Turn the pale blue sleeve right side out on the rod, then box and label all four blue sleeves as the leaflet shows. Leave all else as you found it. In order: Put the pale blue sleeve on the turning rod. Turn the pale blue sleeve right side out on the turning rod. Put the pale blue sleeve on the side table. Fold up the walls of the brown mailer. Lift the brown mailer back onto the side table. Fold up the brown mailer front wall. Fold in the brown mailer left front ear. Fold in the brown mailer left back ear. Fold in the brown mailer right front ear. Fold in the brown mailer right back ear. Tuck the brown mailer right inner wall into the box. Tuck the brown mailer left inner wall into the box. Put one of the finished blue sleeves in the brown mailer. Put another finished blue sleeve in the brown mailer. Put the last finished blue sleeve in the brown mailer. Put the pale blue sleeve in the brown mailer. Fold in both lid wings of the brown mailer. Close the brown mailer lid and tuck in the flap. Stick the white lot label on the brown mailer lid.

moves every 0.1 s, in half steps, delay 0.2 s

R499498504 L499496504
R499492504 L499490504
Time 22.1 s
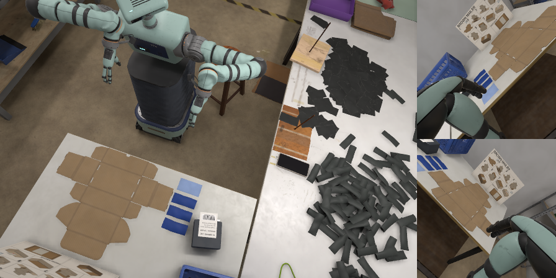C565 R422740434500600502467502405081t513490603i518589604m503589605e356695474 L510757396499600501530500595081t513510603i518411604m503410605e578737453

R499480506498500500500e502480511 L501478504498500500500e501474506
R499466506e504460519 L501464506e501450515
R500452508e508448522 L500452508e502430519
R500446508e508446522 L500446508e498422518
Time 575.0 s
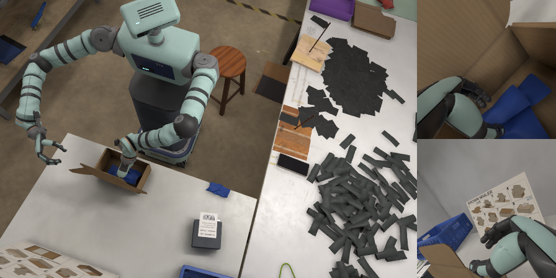C565 R383750342593524474473501404031t513517604i518561605m504561605e339748450 L433805340499600500534500594039t512486604i518434605m503435605e501716363

hold
hold
L502474500
L506448499
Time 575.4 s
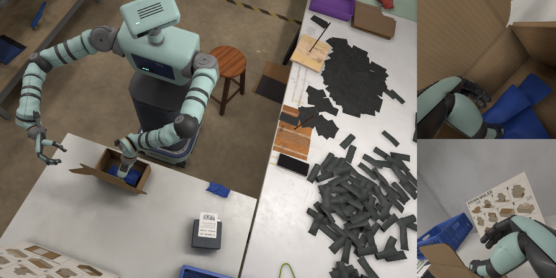C565 R383750342593524474473501404031t513517604i518561605m504561605e339748450 L433805340499600500534500594039t512486604i518434605m503434605e501716363

L520430500
L535422497e540444504
L555434491e552448505
L573456485
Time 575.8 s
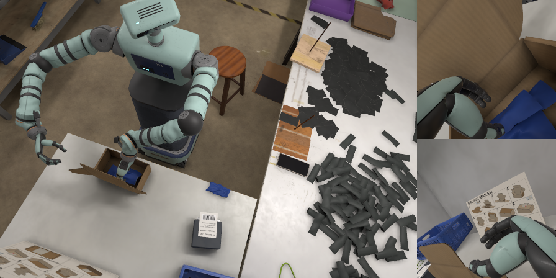C565 R383750342593524474473501404031t513517604i518561605m504561605e339748450 L437792339499600500534500594039t512486604i518434605m503434605e507706364

L589478478
L598492474
L600498470
L600500470e582502509
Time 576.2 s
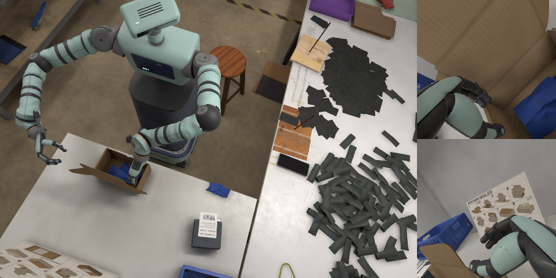C565 R383750342593524474473501404031t513517604i518561605m504561605e339748450 L455786334499600500534500594039t512486604i518434605m503434605e525701365

L600500474e580502517
L600504480e579506521
L600510491e575510524
L600516501e571508529
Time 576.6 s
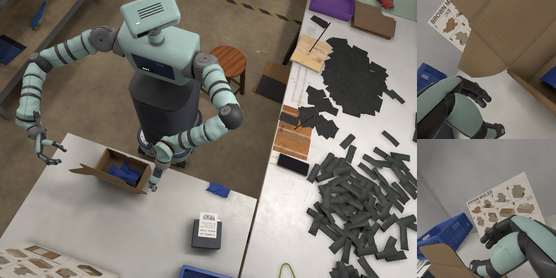C565 R383750342593524474473501404031t513517604i518561605m504561605e339748450 L477787328499600500534500594039t512486604i518434605m503434605e544701369

L598518502500502500500
L594518500
L594512500
L596516502
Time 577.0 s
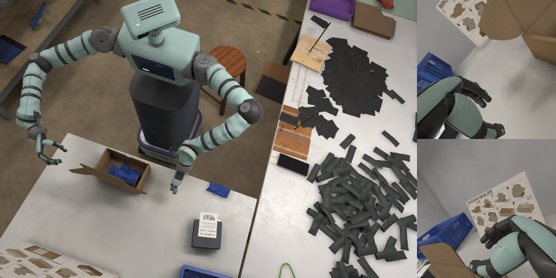C565 R383750342593524474473501404031t513517604i518561605m504561605e339749450 L498791328499600500535500594039t512486604i518434605m503434605e561704376

L598518500
L598522498500502498500
L597524498e545518540
L597524496500500500500i500501500
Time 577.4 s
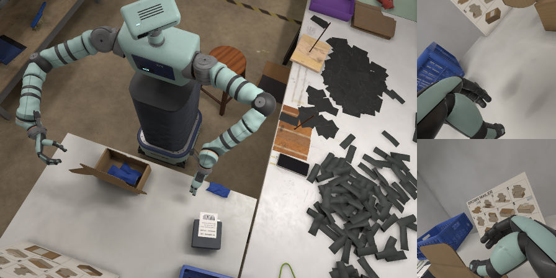C565 R383750342593524474473501404031t513517604i518561605m504561605e339749450 L520796327499600500536500593039t512486604i518434605m503434605e574706386

L599522496
L591520495
L556510496
hold
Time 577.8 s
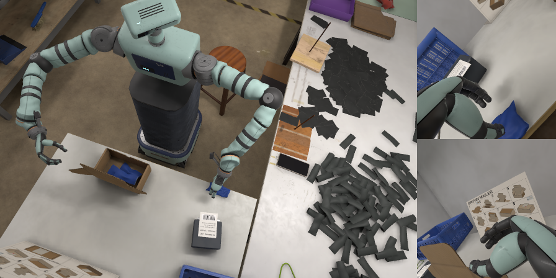C565 R383750342593524474473501404031t513517604i518561605m504561605e339749450 L541801326499600501536500593039t512486604i518435605m503434605e581709394

hold
hold
hold
hold
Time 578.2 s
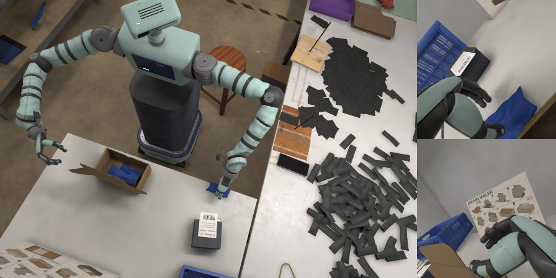C565 R383750342593524474473501404031t513517604i518561605m504561605e339749450 L543802326499600500536500593039t512487604i518435605m503434605e581709394

L499498504
L497498503500502500500
hold
hold
hold
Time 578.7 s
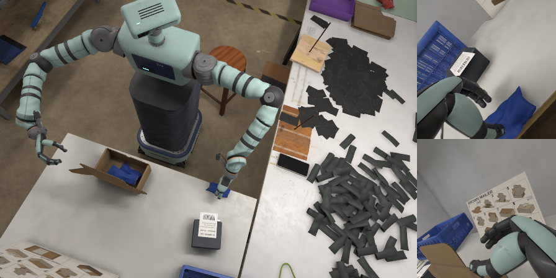C565 R383750342593524474473501404031t513517604i518561605m504561605e339749450 L543802326499600501536500593039t512487604i518435605m503434605e581709394

L500514500
L501532496
L499536494
L499530494500502500500
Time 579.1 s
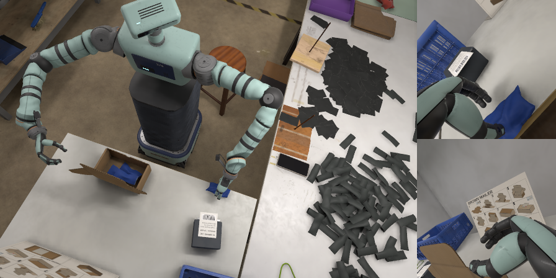C565 R383750342593524474473501404031t513517604i518561605m504561605e339749450 L543806325499600501536500593039t512487604i518435605m503434605e580711392

L500516498
hold
hold
Lt501500500
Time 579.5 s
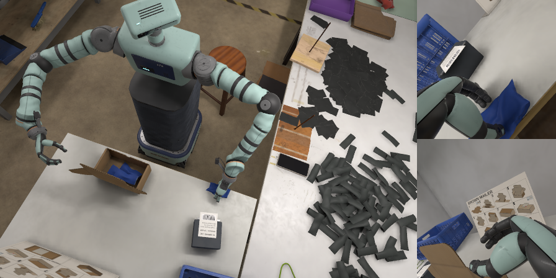C565 R383750342593524474473501404031t513517604i518561605m504561605e339749450 L542810324499600501537499593039t512486604i518435605m503435605e579714390

Lt501497500i500502500m500503500
Lt501495500i500504500m500505500
Li500504500m500505500
Li500504500m500505500
L500496500t500496500i500504500m500505500
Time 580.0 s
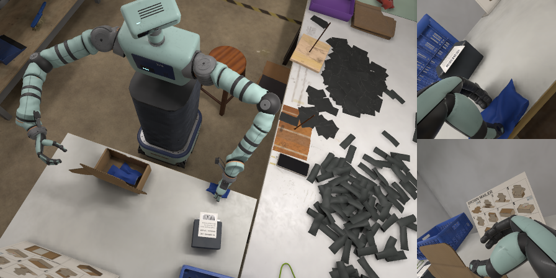C565 R383750342593524474473501404031t513517604i518561605m504561605e339749450 L542810325499600501537499593033t512484604i518439605m503439605e579714390

Lt500496500i500504500m500505500
Lt500496500i500504500m500505500
L502498502t500496500i500504500m500505500
Lt500496500i500504500m500505500
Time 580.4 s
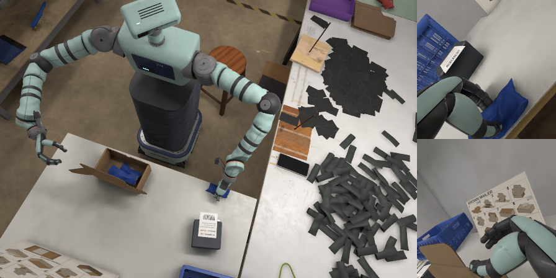C565 R383750342593524474473501404031t513517604i518561605m504561605e339749450 L542810324499600501537499593024t512480604i518443605m503445605e579713390

Lt500495500i500504500m500505500
Lt500495500i500504500m500505500
Lt500495500i500504500m500505500
Lt500495500i500504500m500505500
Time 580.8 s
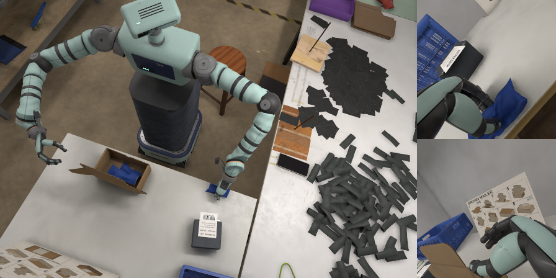C565 R383750342593524474473501404031t513517604i518561605m504561605e339749450 L542810324499600501537499593014t512476605i518448605m503451605e579714390

Lt500495500i500504500m500505500
Lt500494500i500505500m500506500
Lt500494500i500505500m500506500
L502496502t501494500i500505500m500506500
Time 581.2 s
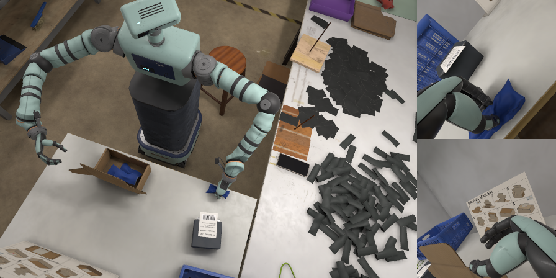C565 R383750342593524474473501404031t513517604i518561605m504561605e339749450 L542810324499600501537499593004t512471605i518453605m503457606e579713390

Lt501493499i500505499m500504499
L500498500t500492500i500506499
Lt500496499
Li500505498
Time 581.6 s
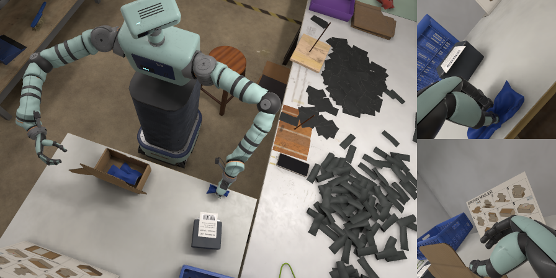C565 R383750342593524474473501404031t513517604i518561605m504561605e339749450 L543810324499600501537500593000t513469606i518457606m503460607e579713390

Lt501489497i499504499m501504498
L500494502t501484495i499506497m501505497
L500478500
L497462497
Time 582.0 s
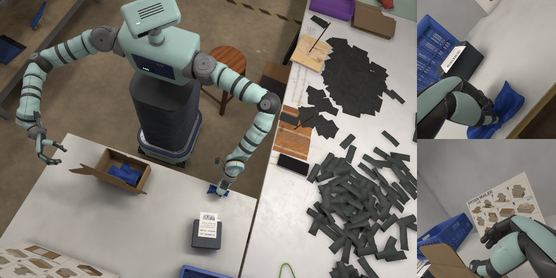C565 R383750342593524474473501404031t513517604i518561605m504561605e339749450 L542809324499600501537499593000t513469606i518457606m504460607e579713390

L489450494m500506497e502484509
L482444490i499507498e504490509
L472438486
L469438483
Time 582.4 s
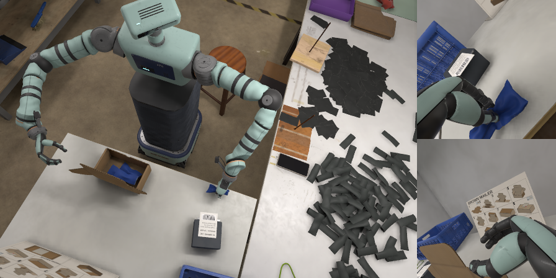C565 R383750342593524474473501404031t513517604i518561605m504561605e339749450 L540800322499600501537500593000t513468606i518456606m503460606e580709393

L482462490
L492486498
L500496502
hold
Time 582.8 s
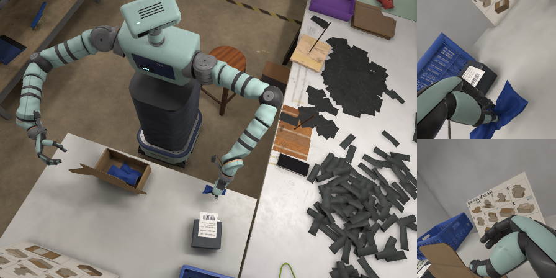C565 R383750342593524474473501404031t513517604i518561605m504561605e339749450 L536792320499600501537499593000t513468606i518456606m503460606e579707393

hold
hold
L458486505
L414478508500498500500
L397476513
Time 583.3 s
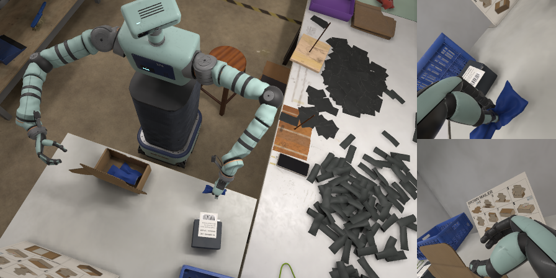C565 R383750342593525474473501404031t513517604i518561605m504561605e339749450 L535792320499600501537499593000t513468606i518456606m503460606e579707392

L396476517498498500500
L398478517e454492456
L401480514e445490452
L401478514500498500500e441488453
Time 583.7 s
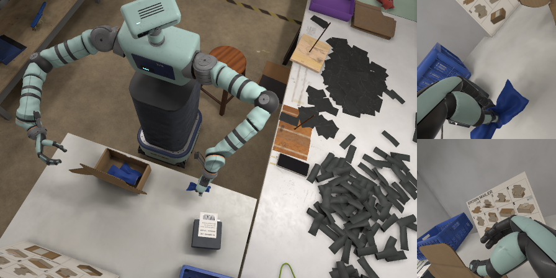C565 R383750342593524474473501404031t513517604i518561605m504561605e339749450 L516788322499600500536500593000t513468606i518456606m503460606e574707386

L400478518
L401480522
L401482522500500502500
L401486522
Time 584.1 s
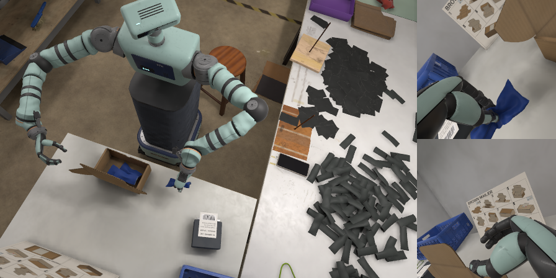C565 R383750342593524474473501404031t513517604i518561605m504561605e339749450 L491783326500600500535500594000t513468606i518456606m503460606e558704374

L403490522e413490467
L402492528e408494472
L403496533e411502475
L405498533e408504481
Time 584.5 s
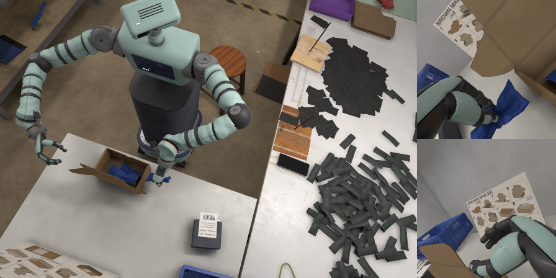C565 R383750342593524474473501404031t513517604i518561605m504561605e339749450 L469781330499600500535500594000t513468606i518456606m503460606e540702367

L406498529
L404498527
L404500527
L413508526
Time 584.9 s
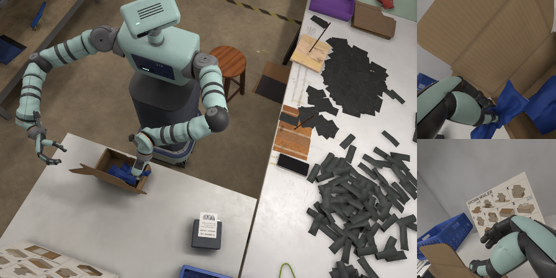C565 R383750342593524474473501404031t513517604i518561605m504561605e339748450 L447781337499600500535500594000t513468606i518456606m503460606e519703364

L427520525
L451540518
L474556509e455542501
L487562501e467546499
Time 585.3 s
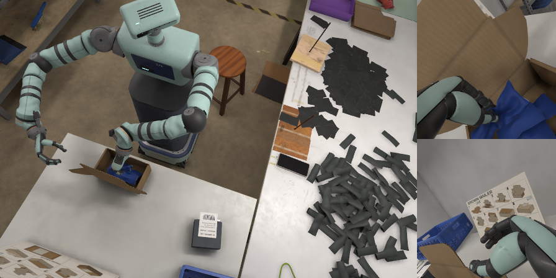C565 R382750342593524474473501404031t513517604i518561605m504561605e339748450 L429785342499600500535500594000t513468606i518456606m503460606e503708364

L496560501
L500548502
L500532502500498500500
L502516502t500490497i499504498m501501498
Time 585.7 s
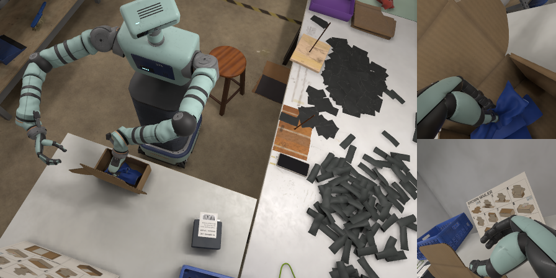C565 R383750342593524474473501404031t513517604i518561605m504561605e339748450 L426797342499600500535500594000t513468606i518456606m503460606e499715364

Lt500499498i499497499m501494499
Lt500504499i500492500m501490499
Lt500506499i500493499m500490499
Lm500493500
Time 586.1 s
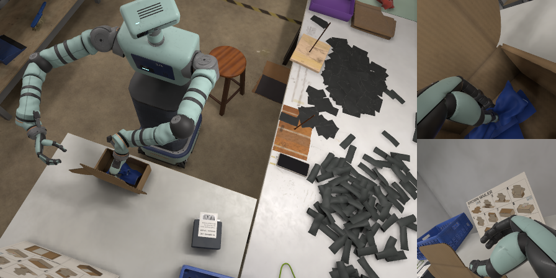C565 R383750342593524474473501404031t513517604i518561605m504561605e339748450 L426802343500600500534500594000t513467605i518454606m503456605e497719364

Li500498500m500497500
Lt500501500
Lt500503500i500497500m500498500
Lt500506500i500495500m500495500
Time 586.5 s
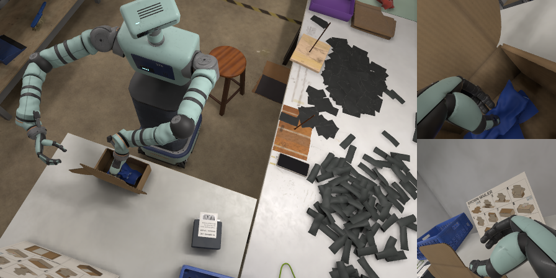C565 R383750342593524474473501404031t513517604i518561605m504561605e339748450 L426802342499600500534500594012t513473604i518448605m503448605e497719364

Li500495500m500495500
hold
hold
hold
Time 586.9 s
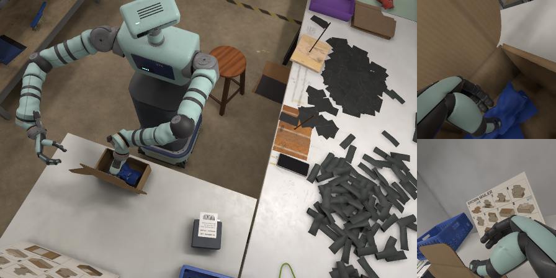C565 R383750342593524474473501404031t513517604i518561605m504561605e339748450 L426802342499600500534500594021t513478604i518444605m503444605e497719364

Lt500502500i500498500m500497500
Lt500506500i500494500m500494500
hold
hold
hold
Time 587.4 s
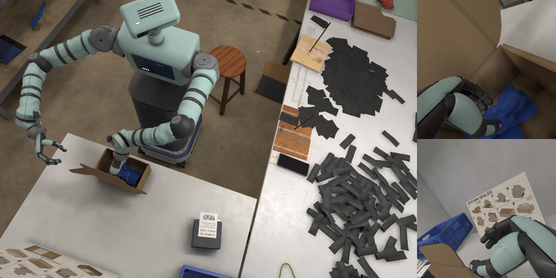C565 R383750342593524474473501404031t513517604i518561605m504561605e339748450 L426802342499600500534500594030t512482604i518439605m503439605e497719364

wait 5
L504496501
hold
L504498501
hold
hold
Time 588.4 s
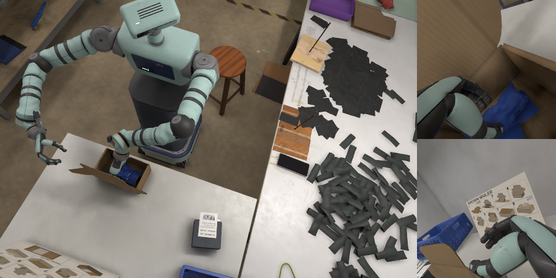C565 R383750342593524474473501404031t513517604i518561605m504561605e339748450 L426802342499600500534500594035t512484604i518437605m503437605e498719364

L502474500
L502450500
L502442511
R506496501500502500500 L501446525t500499500
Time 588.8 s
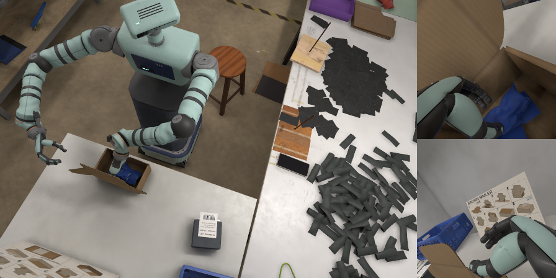C565 R383750342593524474473501404031t513517604i518561605m504561605e339748450 L426797342499600500534500594035t512484604i518437605m503437605e499715364

R522498492500504500500 L499452543i500501500m500501500
R538502484500506502500 L500462559500500500500t500497500i500503500m500503500e487464512
R545502481500508502500 L502480568t500496500m500501500e481472512
R545502483500508500500 L502500570t501490498i500506499m500503499
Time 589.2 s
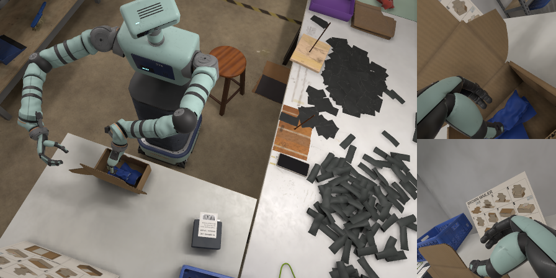C565 R387751340593525471470501405031t513517604i518561605m504561605e339747448 L426787351499600500534500594033t513483604i518438605m503438605e499707366

R542500484500506500500 L501520551t500498500i500501500m500501500
R542500486500504500500 L502532527t500502500
R542500486 L504540511
R540498486 L503542505t500499500i500502500m500502500
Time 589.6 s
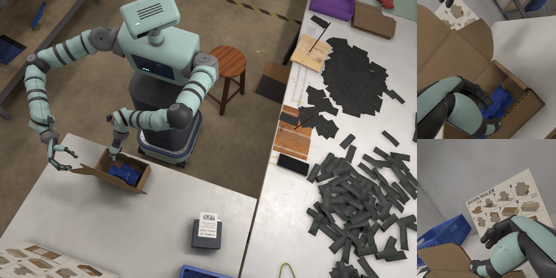C565 R395752336591524467466501406031t513517604i518561605m504561605e340742443 L426791362499600500534500594026t513479604i518441605m503440605e494707367

R537498487 L503526503t500497500i500504500m500505500
R535498489
R524498495 L502498502t500495499i500504499m500501499
Lt500500501i500501500m500501500
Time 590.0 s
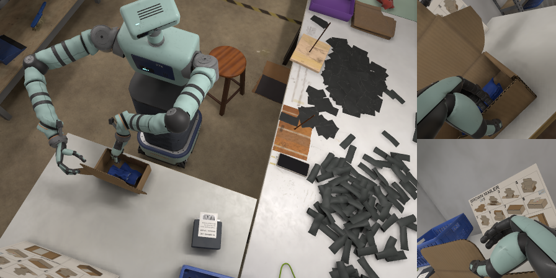C565 R403752333591524467466501406031t513517604i518561605m504561605e342737437 L426798362499600500534500594022t513478604i518444605m503444605e493712367

Lt500496499i500503499m500502500
R503496503 Lt501489497i499508498m500505499
Lt500497500i500503500m500503500
Li500501501m500504500
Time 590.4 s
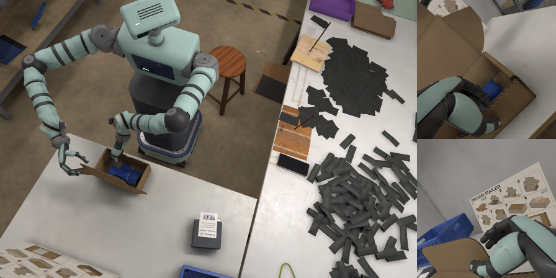C565 R404753332591524467466501406031t513517604i518561605m504561605e342736437 L426798362499600500534500594013t513473603i518448604m503446605e493712367

Lt500499500i500499500m500501500
Lt501486495i500509497m500505498
Lt500501500i500499500m500499500
Lt500494498i500504499m500502499
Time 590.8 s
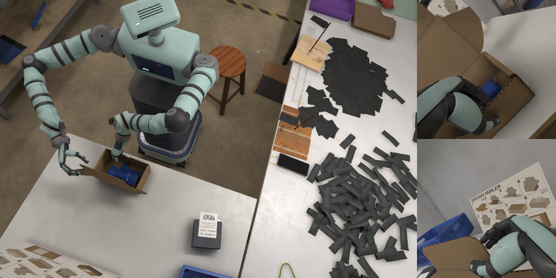C565 R404753332591524467466501406031t513517604i518561605m504561605e342735437 L426798362499600500534500594005t513468602i518452604m503450604e493712367

Lt501488495i499509497m500504499
Rt500503500i500498500m500497500 Lt502481492i499513495m500507498
Rt500505500i500496500m500495500 Lt502482491i499512494
Ri500496500 Lt503481491i500514494m500506498
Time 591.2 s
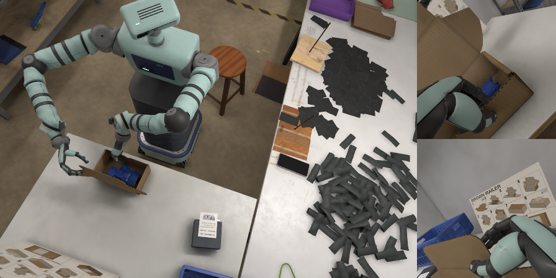C565 R404753332591524467466501406030t513518604i518560605m504560606e342735437 L426798362499600500534500594000t513464601i517454603m503453603e493712367

Rt500504499m500498499 Li500515494
Rt501512497i500493498m500496498 Lt503480490m501507497
Rt500501500i500499500m500499500 Lt501479489
Rt500506499i500496499m500497500
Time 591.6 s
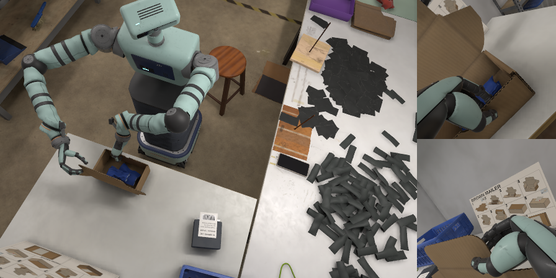C565 R404753332591524467466501406020t513523604i518556605m504556605e342735437 L426798362499600500534500594000t515465602i522455604m503454603e493712367

Rt499498502i500499501m500497501
Rt499501501i500498501
Rt500498501i500500501m500500501
Rt501510497i500494498m500496498 Lt501478489i494514493
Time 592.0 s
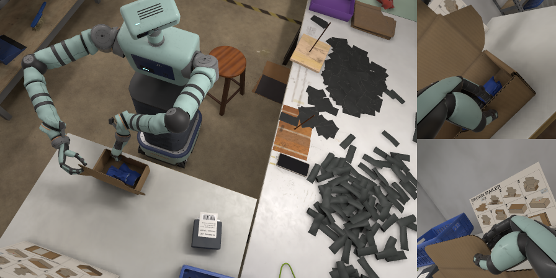C565 R404753332591524467466501406012t513527604i518552605m504552605e342735437 L426798362499600500534500594000t515465602i522456604m504454603e493712367

Rt500501500i500499500m500499500
Rt500505499i500497499m500498499
Rt499497501i500501501m500500501
Rt500501501i500497501m500496501
Rt500501501
Rt500503501i500495500m500495500
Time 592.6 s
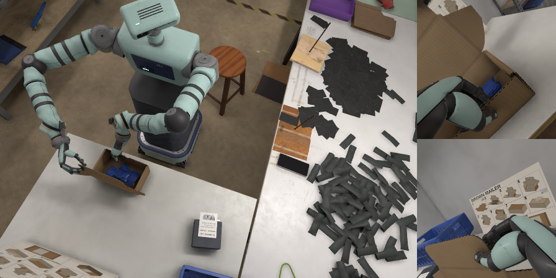C565 R404753332591524467466501406006t513531604i518550605m504550605e342735437 L426798362499600500534500594000t514465602i519455604m504454604e493712367

Rt500504500i500494499m500494499
Rt500505499m500497499
Rt501513495i499492497m500496498
Rt503523489i499487494m500493496
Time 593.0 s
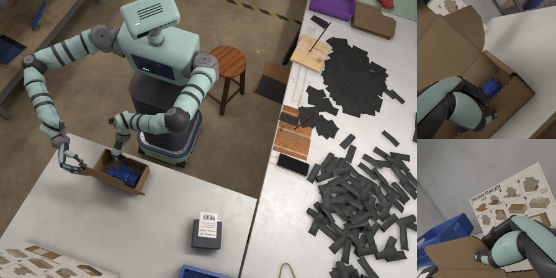C565 R404753332591524467466501406000t513532605i518545606m503545606e342735437 L426798362499600500534500594000t514465602i519455604m504454604e493712367

Rt504528484i498482490m501491494 Li497516492
Rt504527485
Rt503528486i497482491m501490495
Ri497482491
R505494503t503528485
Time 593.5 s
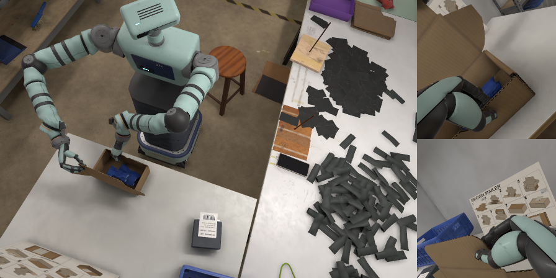C565 R404753332591524467466501406000t513534604i518544605m505544605e342735436 L426798362499600500534500594000t514464602i518455604m504454604e493712367

R507492504
hold
hold
hold
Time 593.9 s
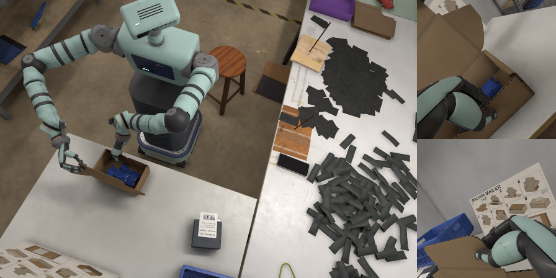C565 R404752332591524467466501406000t513534604i518544605m506544605e342734436 L426798362499600500534500594000t514465602i518455604m504454604e493712367

R507496506487500505500
R510496510471500512500
R510498512467500513500e504554511
R508498512465500513500e506558511
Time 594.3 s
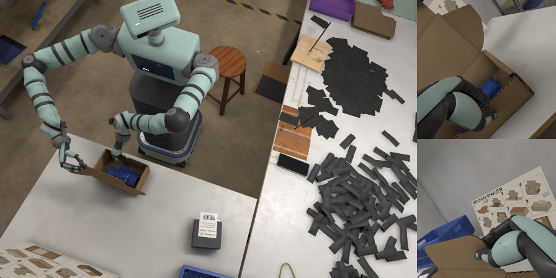C565 R404752333590525465466493406000t514534604i518544605m506544605e342735437 L426798362499600500534500594000t514464602i518455604m504454604e493712367

R508498512465500513500e505538507
R511498515465500511500e504522501
R511500515465500511500
R511502515467500513500i498480489
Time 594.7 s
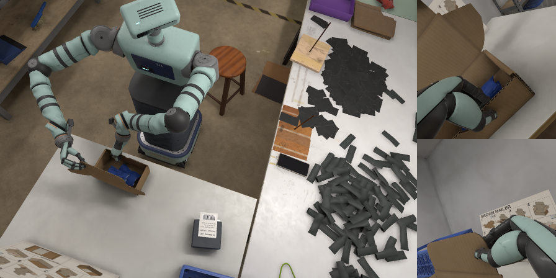C565 R405752335588523458468463413000t515535604i518545606m506542605e342745440 L426798362499600500534500594000t514465602i518455604m504454604e493712367

R511502515467498513500
R509502514465498511500
R510504512465500511500
R510506512467500513500i498478489m498494497
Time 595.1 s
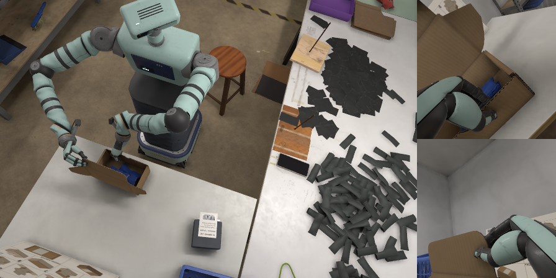C565 R406753338586520453473439426000t516535604i518546606m506541604e343749440 L426798362499600500534500594000t514465602i518455604m504454604e493712367

R508508512467500513500t499526486i498477488
R506510509467500513500
R507512508467500513500t496524487i498475487m500497498
R507514508467500513500
